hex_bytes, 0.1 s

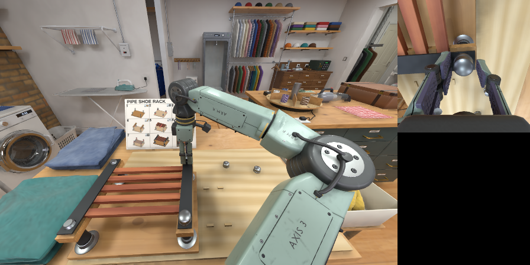R -45 347 395, 0 100 0, 3 0 100, 41. Base. Camera 509, 0 52 85, 100 0 0

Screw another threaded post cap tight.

800800800805804533A96800800800
